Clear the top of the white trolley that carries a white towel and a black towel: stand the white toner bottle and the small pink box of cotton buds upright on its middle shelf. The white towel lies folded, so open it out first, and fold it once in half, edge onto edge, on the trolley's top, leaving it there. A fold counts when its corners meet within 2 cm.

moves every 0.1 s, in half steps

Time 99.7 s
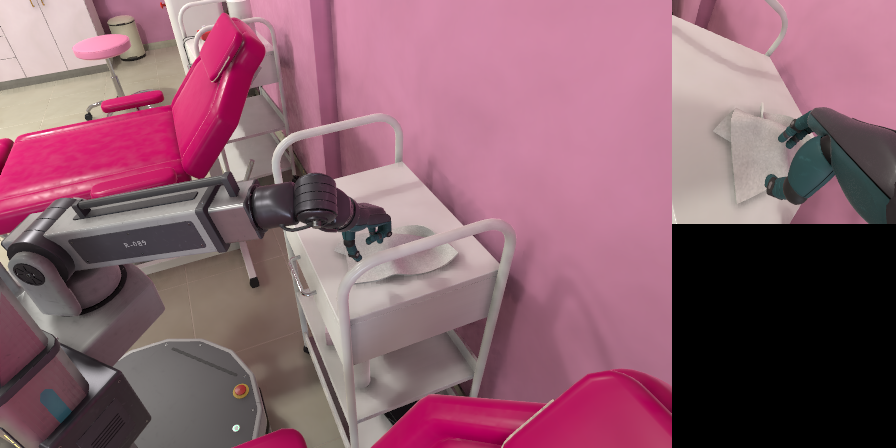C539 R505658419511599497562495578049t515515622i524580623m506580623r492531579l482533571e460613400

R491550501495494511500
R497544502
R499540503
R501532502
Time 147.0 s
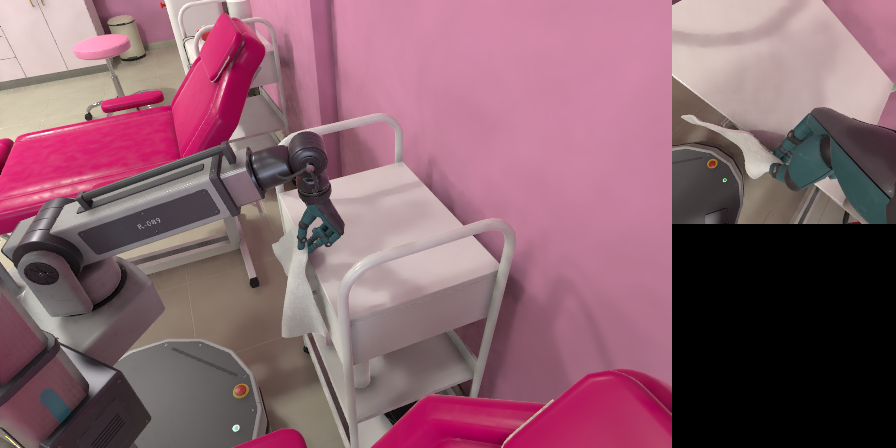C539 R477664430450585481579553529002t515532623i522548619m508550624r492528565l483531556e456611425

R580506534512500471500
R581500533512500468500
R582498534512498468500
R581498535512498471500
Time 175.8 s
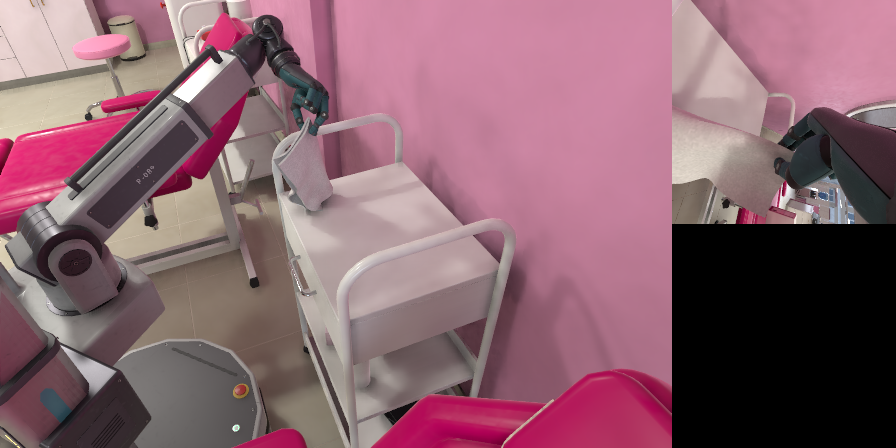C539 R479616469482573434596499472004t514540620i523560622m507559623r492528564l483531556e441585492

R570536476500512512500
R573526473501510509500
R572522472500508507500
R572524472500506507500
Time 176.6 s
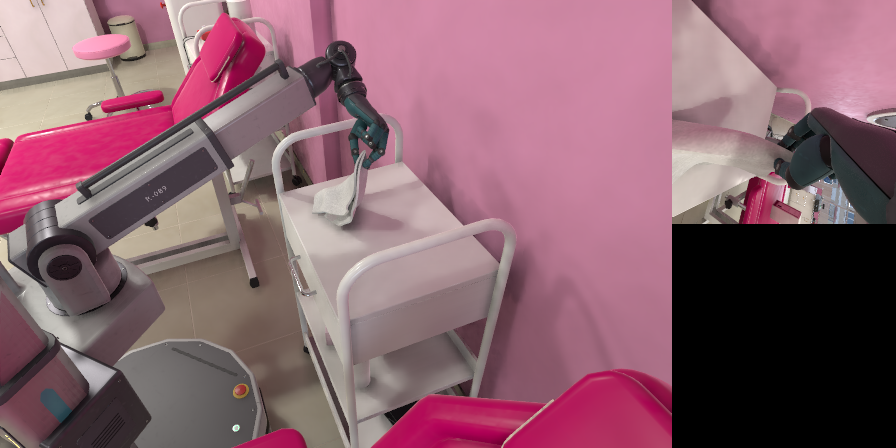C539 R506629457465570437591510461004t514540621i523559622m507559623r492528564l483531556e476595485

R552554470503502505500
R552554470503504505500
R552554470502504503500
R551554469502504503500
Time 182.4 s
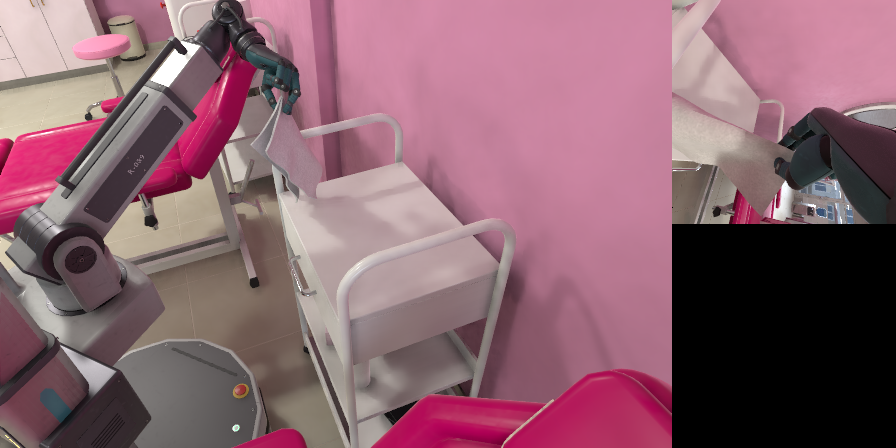C539 R465603473496574433598490483004t514540620i523559622m507559623r492528564l483531556e424578492

hold
hold
hold
hold
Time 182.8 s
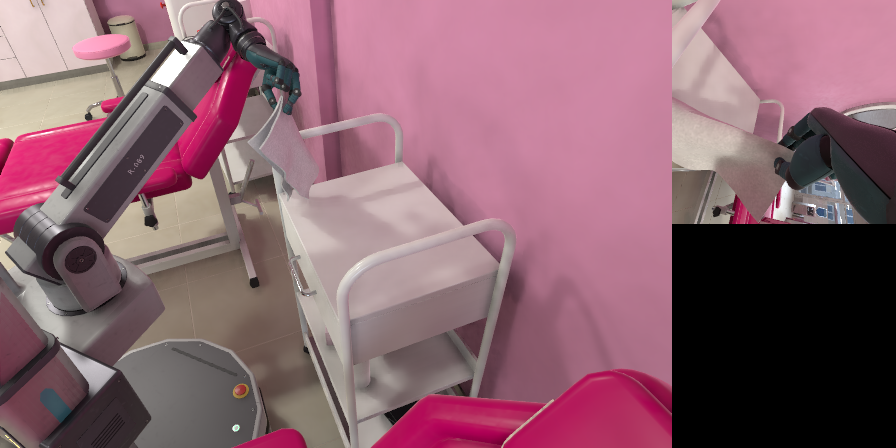C539 R465603473496574433598490483004t514540620i523559622m507559623r492528564l483531556e424578492

hold
hold
hold
hold
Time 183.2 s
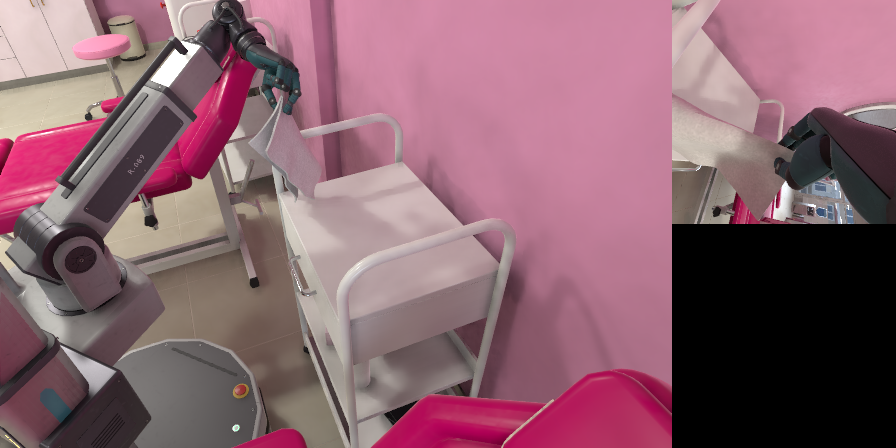C539 R465603473496574433598490483004t514540620i523559622m507559623r492528564l483531556e424578492

hold
hold
hold
hold
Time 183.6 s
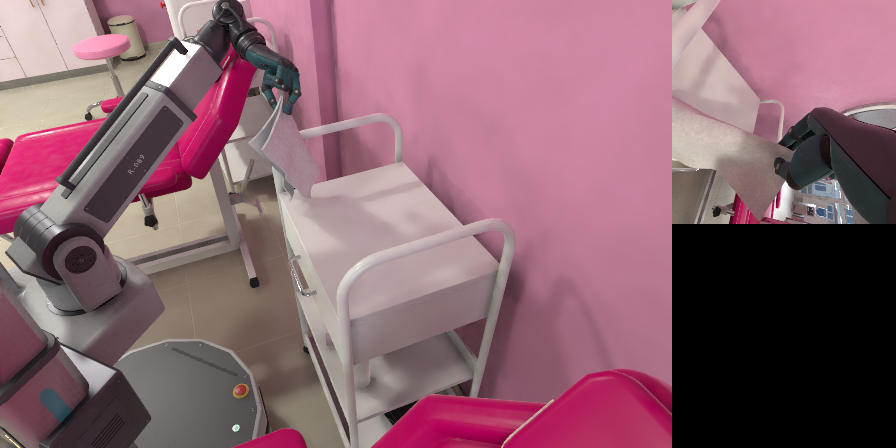C539 R465603473496574433598490483004t514540620i523559622m507559623r492528564l483531556e424578492

hold
hold
hold
hold
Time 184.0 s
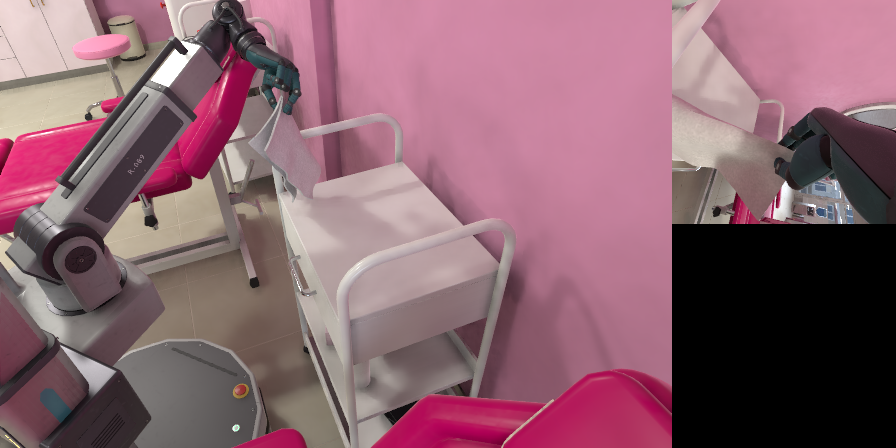C539 R465603473496574433598490483004t514540620i523559622m507559623r492528564l483531556e424578492

hold
hold
hold
hold
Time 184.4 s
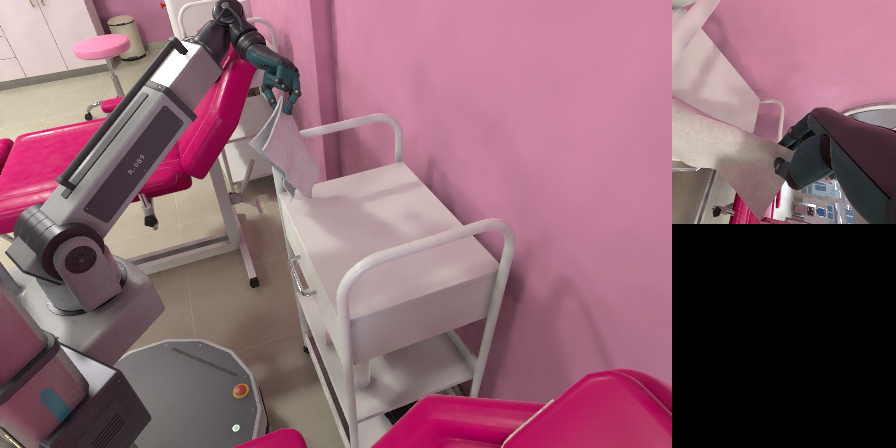C539 R465603473496574433598490483004t514540620i523559622m507559623r492528564l483531556e424578492

hold
hold
hold
hold
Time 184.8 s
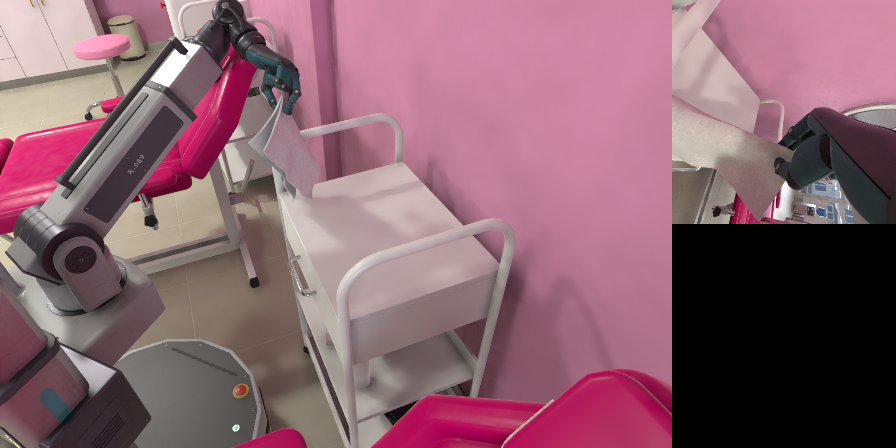C539 R465603473496574433598490483004t514540620i523559622m507559623r492528564l483531556e424578492

hold
hold
hold
hold
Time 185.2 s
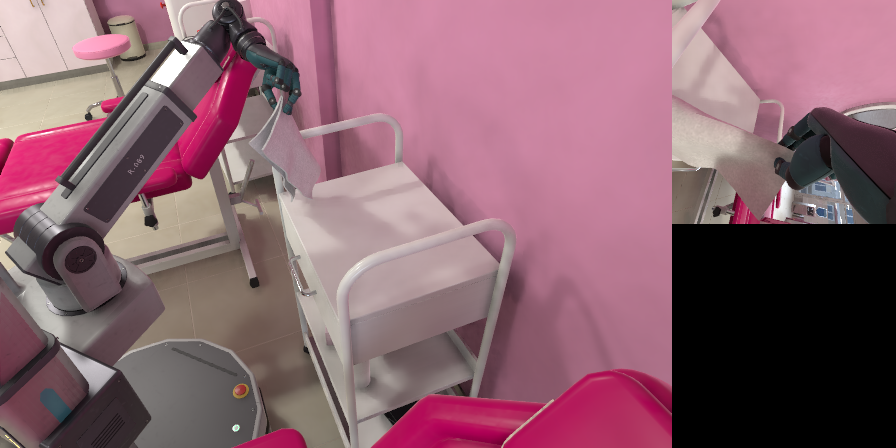C539 R465603473496574433598490483004t514540620i523559622m507559623r492528564l483531556e424578492

hold
hold
hold
hold
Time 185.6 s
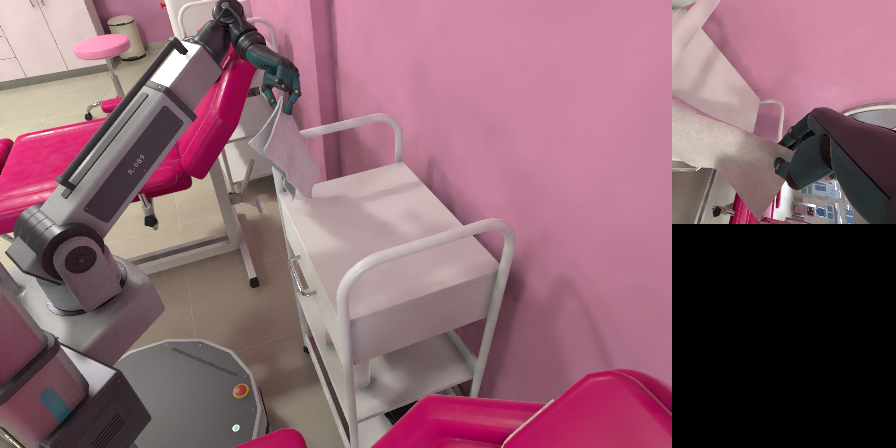C539 R465603473496574433598490483004t514540620i523559622m507559623r492528564l483531556e424578492

hold
hold
hold
hold
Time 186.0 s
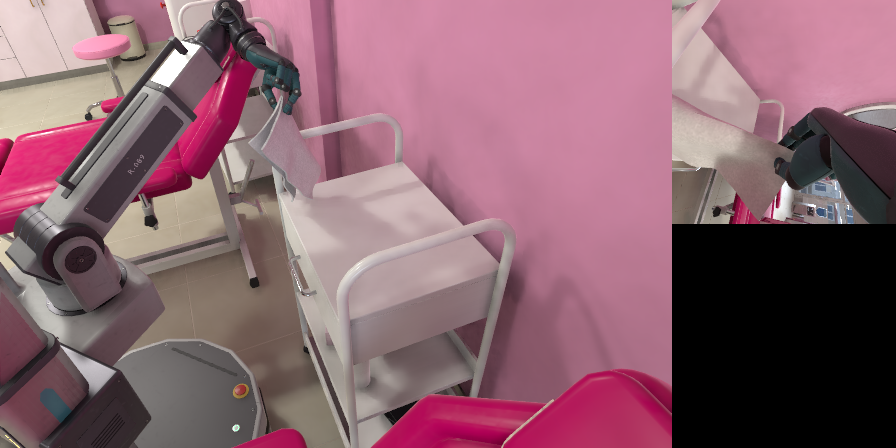C539 R465603473496574433598490483004t514540620i523559622m507559623r492528564l483531556e424578492

hold
hold
hold
R497500478499498506500
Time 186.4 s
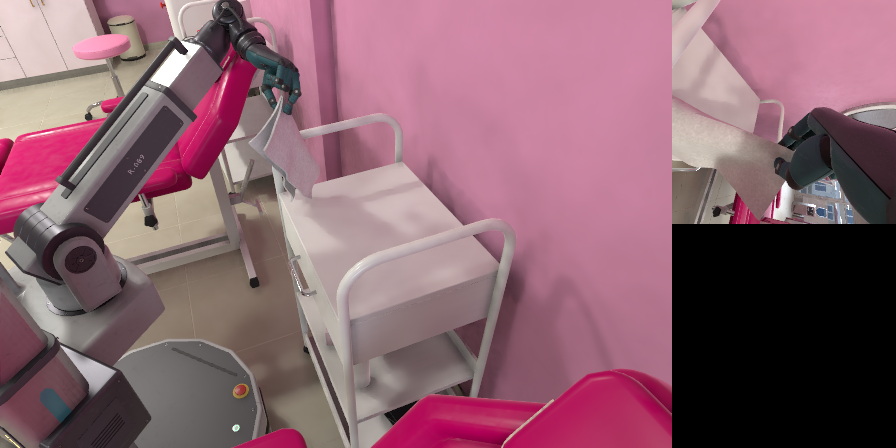C539 R465603472496574432598490483004t514540620i523559622m507559623r492528564l483531556e424578492

R491500453498494511500
R485500433498492516500
R484500424497492517500
R484500422495492518500
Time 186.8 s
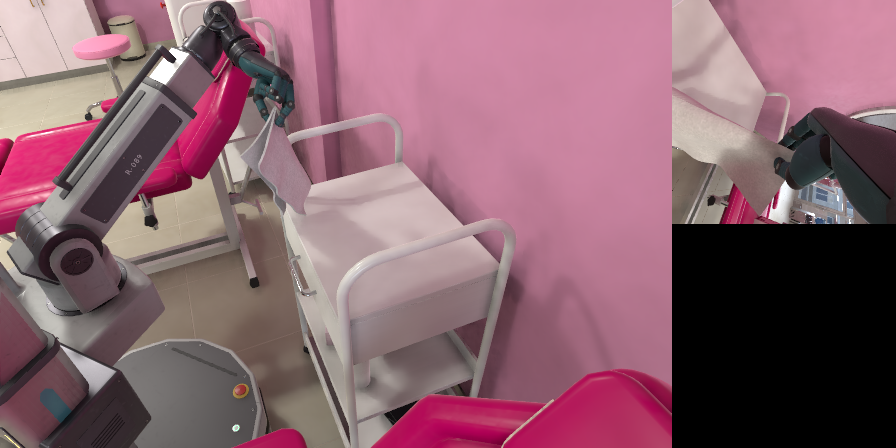C539 R461603457491572431599501489004t514540620i523559622m507559623r492528564l483531556e422577480

R484500422494490520500
R484500422494490520500t503514494
R484502424496492519500
R485512431495492522500
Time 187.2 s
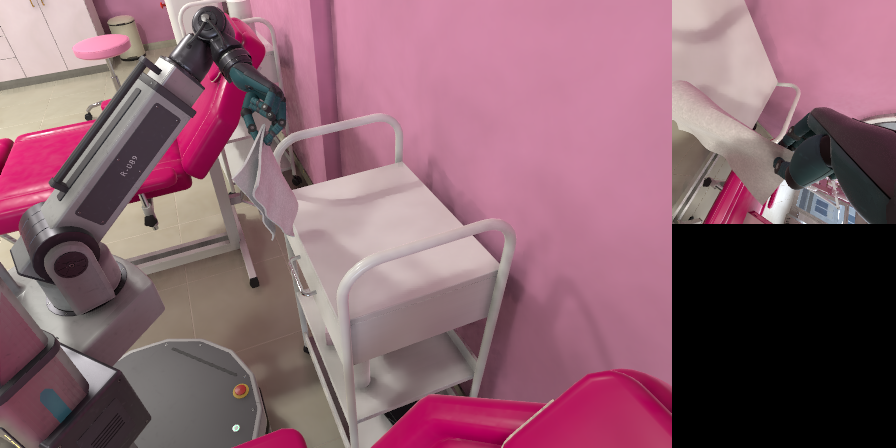C539 R457604440486568428599516496004t515540620i523559622m507559623r492528564l483531556e421576464

R488526441493490526500
R494546466494490528500
R500562488495492529500
R503568501495492532500
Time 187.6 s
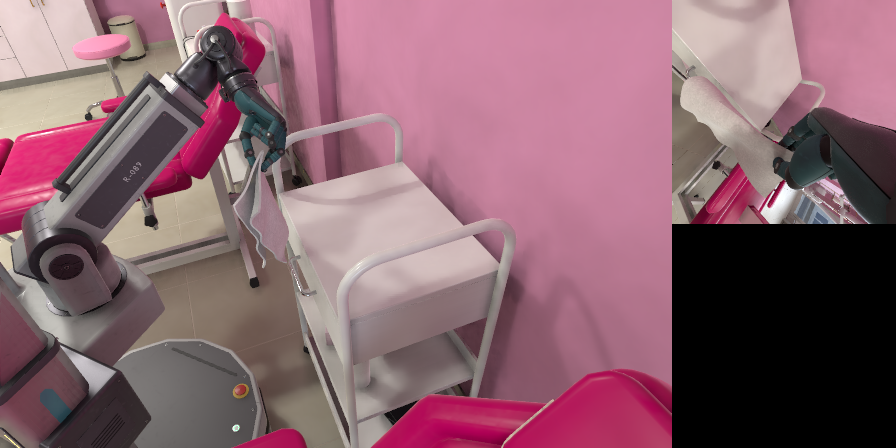C539 R455614433477561424593537501004t516540621i523559622m507559623r492528564l483531556e424582457

R507570503496492531500
R520560501
R534548501503502498500
R544530502506506484500
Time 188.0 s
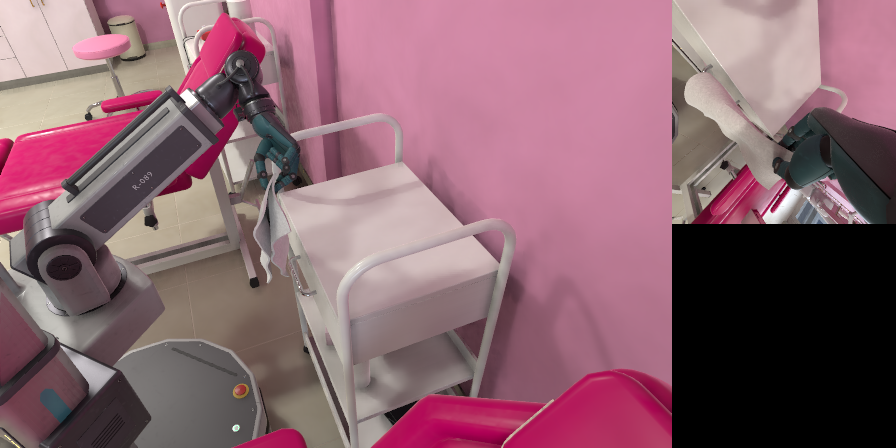C539 R459625433472558424589546503004t516540621i523559622m507558623r492528564l483531556e430592457

R549512501507508474500
R552504502507510467500
R554504503505510468500
R564508503504508473500
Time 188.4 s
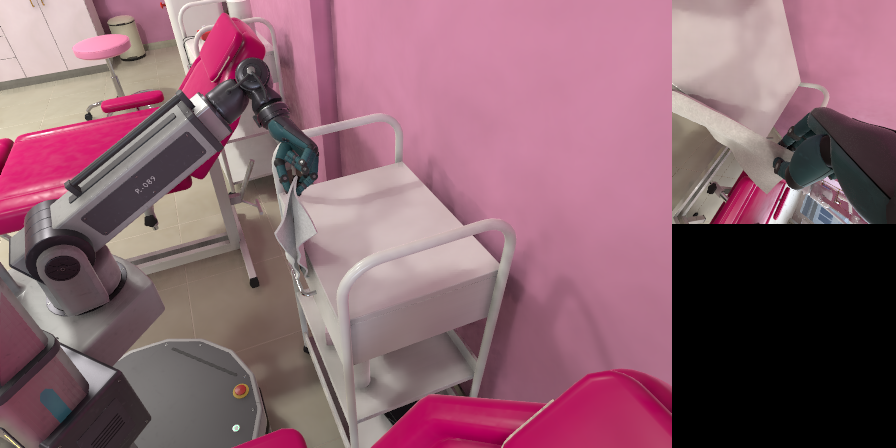C539 R470628433480566428596527498004t515540621i523559622m507559623r492528564l483531556e434594457

R576510503503504479500
R582512501503502486500
R583512503502500492500
R582512504500498493500
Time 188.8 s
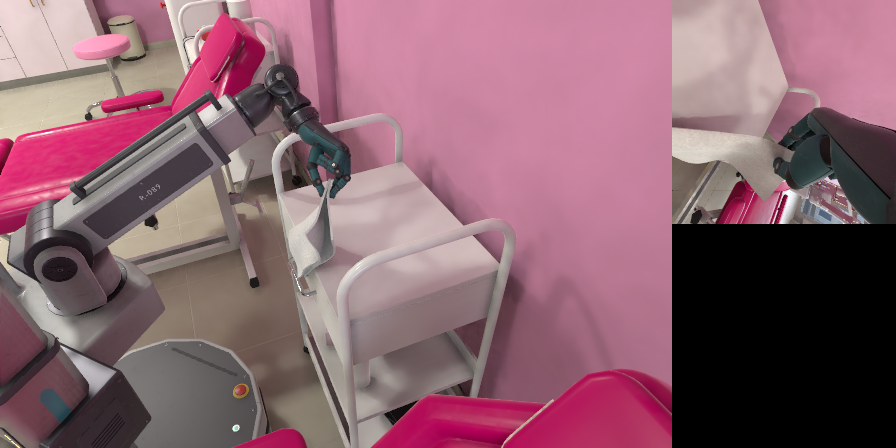C539 R487631433484569429598518496004t515540620i523559622m507559623r492528564l483531556e447597457

R579512503
R568510501501498494500
R552506502501498494500
R528502503
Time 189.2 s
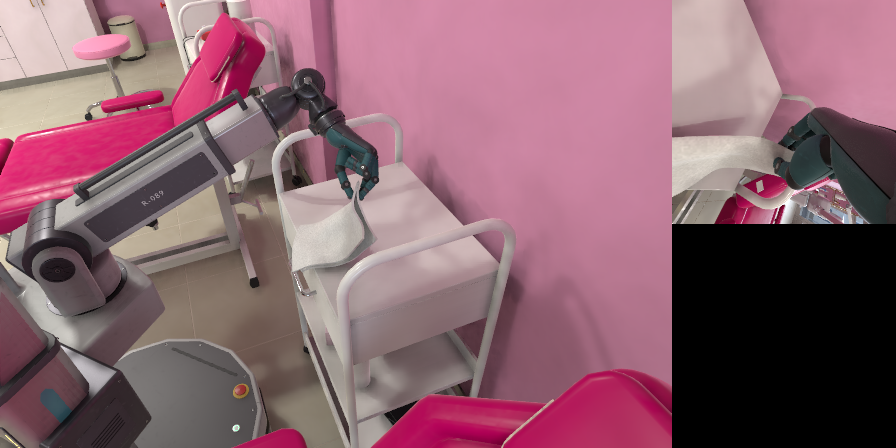C539 R502633433487570429599515496004t515540620i523559622m507559623r492528564l483531556e458599458

hold
hold
hold
hold
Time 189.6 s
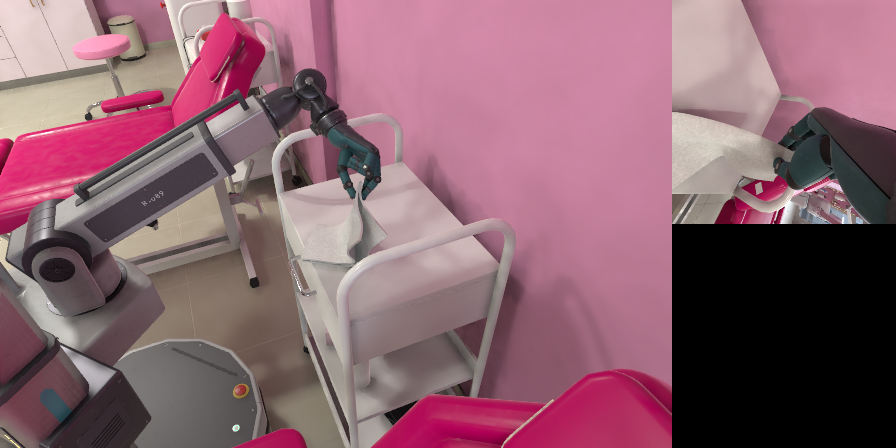C539 R502633433488570430599514497004t515540620i523559622m507559623r492528564l483531556e459599458

hold
R499498503
hold
hold
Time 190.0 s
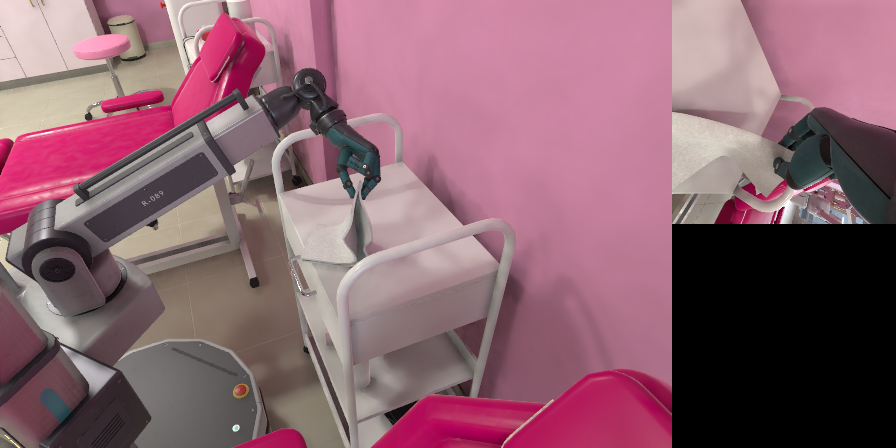C539 R502633433488570430599514497004t515540620i523559622m507559623r492528564l483531556e459599458

hold
hold
hold
hold
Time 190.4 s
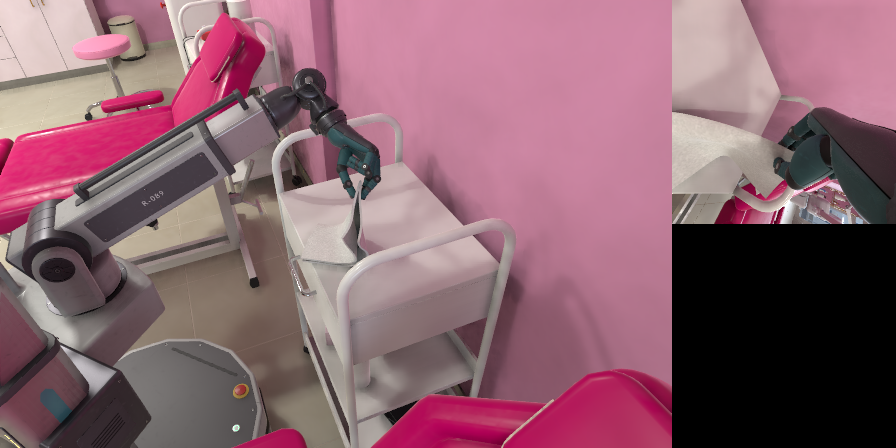C539 R502633433488570430599514497004t515540620i523559622m507559623r492528564l483531556e459599458

hold
hold
hold
hold
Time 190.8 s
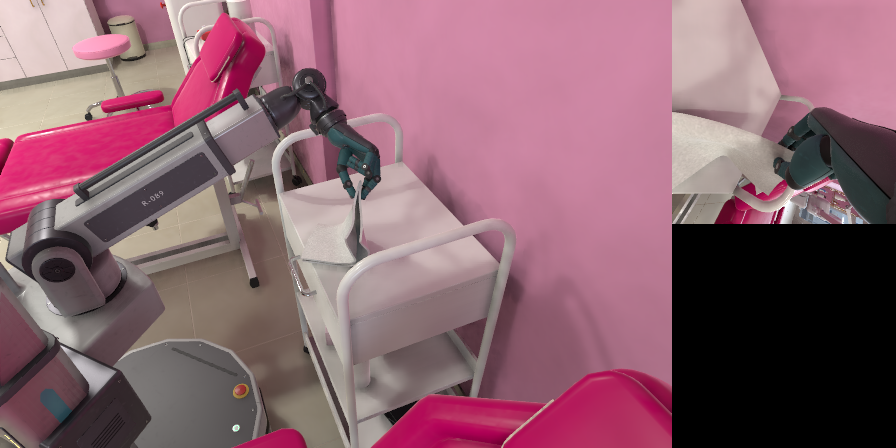C539 R502633433488570430599514497004t515540620i523559622m507559623r492528564l483531556e459599458

hold
hold
hold
hold
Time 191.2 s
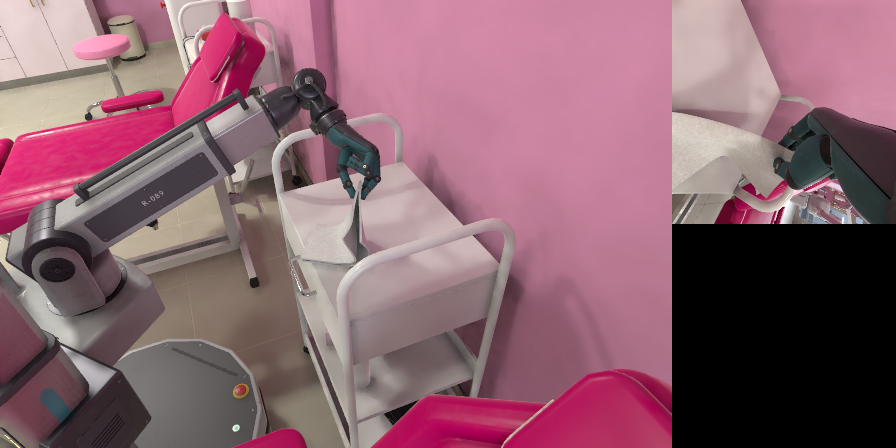C539 R502633433488570430599514497004t515540620i523559622m507559623r492528564l483531556e459599458

hold
hold
hold
hold
R504502502
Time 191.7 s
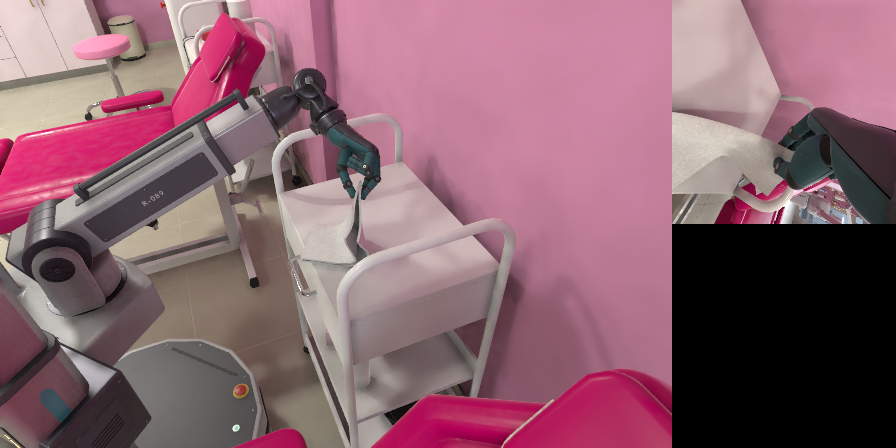C539 R502633433488570430599514497004t515540620i523559622m507559623r492528564l483531556e459599458

R518514502498500501500
R534528501499500503500
R547538503499500503500
R554544503499500503500
